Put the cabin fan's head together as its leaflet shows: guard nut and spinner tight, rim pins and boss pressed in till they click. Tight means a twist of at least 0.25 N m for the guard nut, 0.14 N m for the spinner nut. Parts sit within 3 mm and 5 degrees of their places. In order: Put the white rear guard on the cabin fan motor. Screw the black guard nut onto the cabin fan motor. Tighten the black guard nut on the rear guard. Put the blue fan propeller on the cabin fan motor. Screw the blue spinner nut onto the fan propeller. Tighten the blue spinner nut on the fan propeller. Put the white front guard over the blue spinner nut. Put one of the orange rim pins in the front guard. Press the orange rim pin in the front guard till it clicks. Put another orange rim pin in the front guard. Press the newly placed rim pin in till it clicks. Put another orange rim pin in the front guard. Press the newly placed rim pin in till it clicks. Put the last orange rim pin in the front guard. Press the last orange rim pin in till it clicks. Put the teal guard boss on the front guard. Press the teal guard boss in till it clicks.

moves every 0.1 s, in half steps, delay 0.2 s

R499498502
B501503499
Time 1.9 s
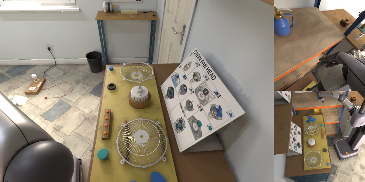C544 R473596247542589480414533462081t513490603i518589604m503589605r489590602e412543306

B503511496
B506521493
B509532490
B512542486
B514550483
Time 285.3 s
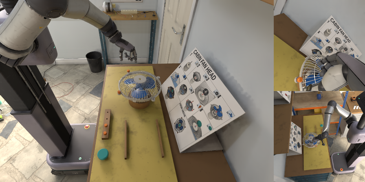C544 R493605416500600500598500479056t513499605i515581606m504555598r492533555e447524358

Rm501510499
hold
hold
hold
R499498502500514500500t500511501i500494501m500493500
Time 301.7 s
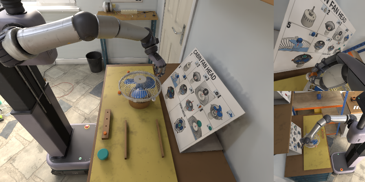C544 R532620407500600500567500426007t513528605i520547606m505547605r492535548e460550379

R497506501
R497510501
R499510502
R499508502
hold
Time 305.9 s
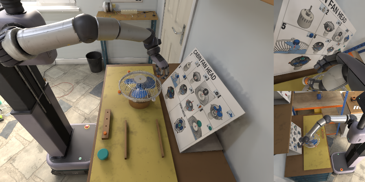C544 R534620404500600500567500426024t513521604i520558605m505557606r492534555e461552379

R500518500t498501501
hold
R499518497
Rt497499501
hold
hold
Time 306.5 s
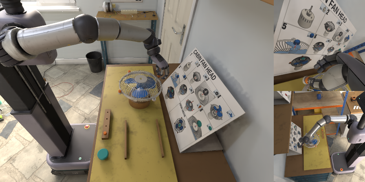C544 R535620405500600500567500426022t514523604i520558605m505557606r492534555e461552379

Rt496498500
hold
R498514496t496497500
R497510498
R497504498t495498500
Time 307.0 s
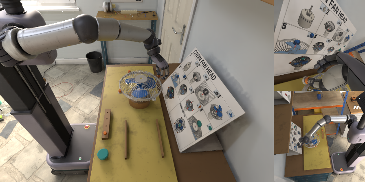C544 R535620405500600501567500426023t514522604i520558605m505557606r492534555e461552379

R498498499t495498500
R498492499
R498488499
R500484500
R499484502498500499500t502500500
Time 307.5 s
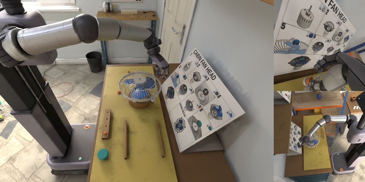C544 R535619404499600500567500426025t510520604i520558605m505557606r492534555e461551378

Rt503501500
R497494501t503501500
Rt502501500
hold
hold
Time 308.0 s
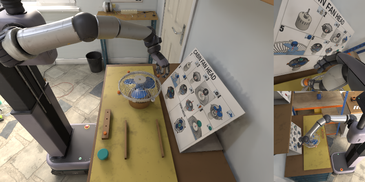C544 R535617404500600499567500426025t512520604i520558605m505557606r492534555e460550378

R499502502
R499506502
R499510502
R499510502
R499512502
R499512502
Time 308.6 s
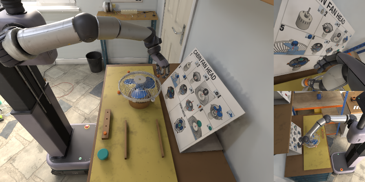C544 R535618404500600499567500426024t512521604i520558605m505557606r492534555e461551379

R497514501
R498516499500500500500
hold
hold
hold
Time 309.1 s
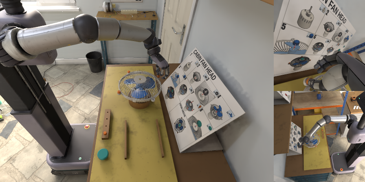C544 R535620404500600500567500426025t512520604i520558605m505557606r492534555e461552379

hold
hold
Rt501502500
hold
R499492502
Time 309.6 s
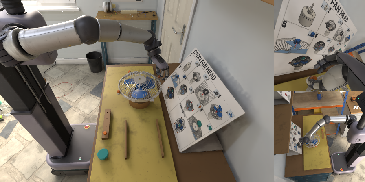C544 R535622404500600499567500426025t513520605i520558605m505557606r492534555e461553379

R499488502t500503500
R497482501
R498480499
R496482499
R494486501501500498500t499500500
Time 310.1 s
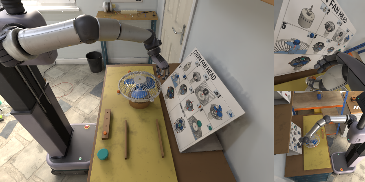C544 R535620404500600499567500426024t513521605i520558605m505557606r492534555e461552379

Rt499499500
hold
Rt500499500
hold
hold
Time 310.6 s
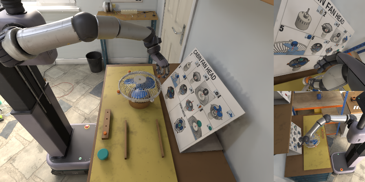C544 R535618404501600500567500426024t512521605i520558605m505557606r492534555e460550378

R503500492501500503500
R505502486
R505506486
R502508494
R500510500
R499510502
R497514501
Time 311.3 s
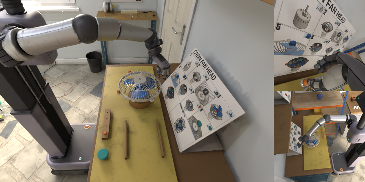C544 R536619402499600500567501426024t512521605i520558605m505557606r492534555e461551377

R498518499
hold
R500514500
hold
hold
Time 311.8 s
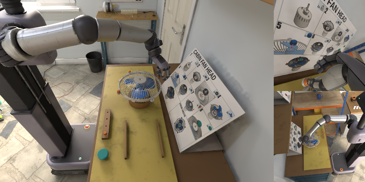C544 R536620402500600501567501426024t513521605i520558605m505557606r492534555e461552377

hold
hold
hold
R497504501
R497498501
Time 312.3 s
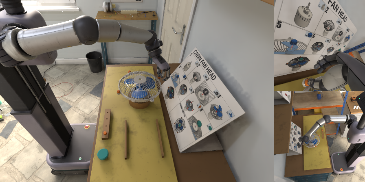C544 R536621402499600501567501426024t512521605i520558605m505557606r492534555e461552377

R497484501t500499500
R496466499499500497500
R481450485499500490500
R461442469500500483500e475418447
R436442448501502474500e458396426
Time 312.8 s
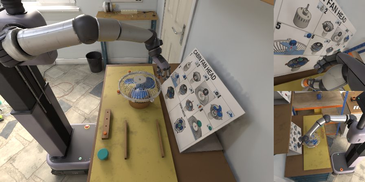C544 R536619402500600500567501426024t513521605i520558605m505557606r492534555e461551377

R419446431502502465500t500501500e444394414
R407452420504504462500
R400456416504504462500
R397462414501504467500
R393472411498504474500
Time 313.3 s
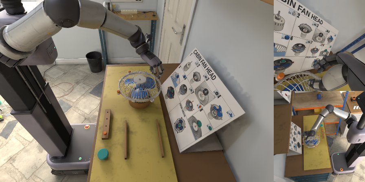C544 R524607390520598501565487425024t513521605i520558605m505557606r492534555e452530361

R391482407496504485500
R392494406493504496500
R397514406492504504500
R402536410494506513500
R412564419497504522500
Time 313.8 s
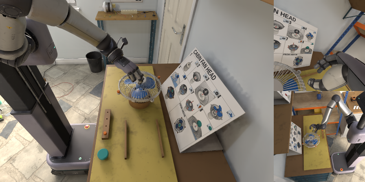C544 R502601370538593500560476424024t513521605i520558605m505557606r492534555e435519342

R424586427500504529500
R429598433502504533500e492540451
R433602435502504533500
R435598439503502531500
R441588444503502528500
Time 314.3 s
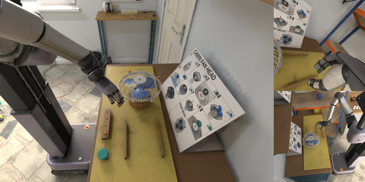C544 R483615351523597498561484422024t513521605i520558605m505557606r492534555e427523329

R451576455503502524500
R463564465502502518500
R477550480499500512500
R490536491
R496520499
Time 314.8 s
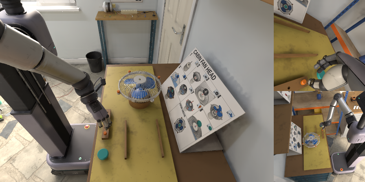C544 R470634340503600500562498421024t513521605i520558605m505557606r492534555e427531322

R499508502500500500500
hold
hold
hold
hold
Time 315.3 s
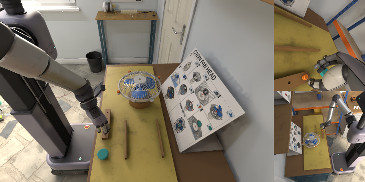C544 R469639338500600500562499421024t513521605i520558605m505557606r492534555e430534322

R501498503
R502498504
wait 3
R500508500
R500516500e506518492
R499526502
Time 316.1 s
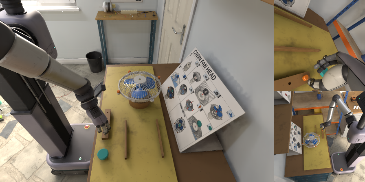C544 R469639338500600500562499421024t513521605i520558605m505557606r492534555e430534322

R499532502502502501500
R499532502
R499528502
R499520502
R501514503
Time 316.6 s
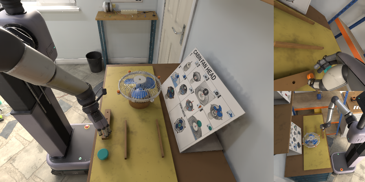C544 R469646338500600500561500421024t513521605i520558605m505557606r492534555e433540321

R499508502
hold
hold
hold
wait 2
Rt500505500i500497501m500495500
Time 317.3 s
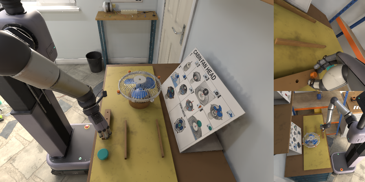C544 R469648338500600500561500421024t513521605i520558605m505557605r492534555e435541321

hold
Rt500505500i500495500m500494500
Rt500505500i500493500m500494500
R499500502t500505500i500493500m500494500
R499502502t500503500i499493500m500494500
Rt500499500i499496499
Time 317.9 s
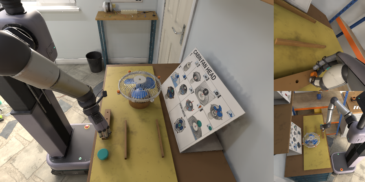C544 R469648338500600500561500421011t513527605i521553607m505549606r492534555e434541321

Rt500506498i499494498m500498498
Rt501510497i498493497m500497498r500500498
Rt501510497m500498498
Rr500500497
Rt501508498
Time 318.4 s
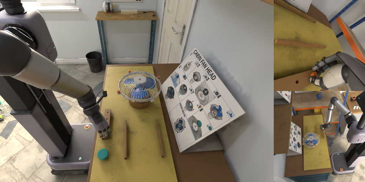C544 R469648338500600500561500421009t512528605i521552606m505548605r492534554e435541321

hold
R497492501r500500498
R499480502
R504462505500498500500
R514446507498494499500t500505499i500498500r500501498
R530434513498488499500r500501499e475450512
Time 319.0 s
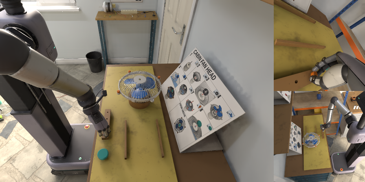C544 R469645338500600500561500421007t513529604i520549605m505548605r492534551e433539321

R544426520499482502500e474446517
R555418525499478502500e474440524
R565410529500474500500
R568408529500472500500
R571406531500472500500
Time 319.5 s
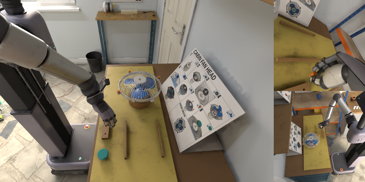C544 R479629342500600500571500430007t513529605i520549606m505548605r492535550e428527325

R573410532500470500500
R576418534501468498500
R586440541501460498500e512490522
R594466546500454500500e533508520
R600490555498444499500
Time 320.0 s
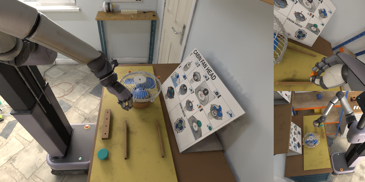C544 R493612348500600500584500446007t513529605i520549606m505548605r492535550e425518332

R598504561498438499500t500506498i499497499
R588514562499436497500
R576520559501440498500t501507498i499496499r500501499
R558528546501452498500
R540532534501464498500
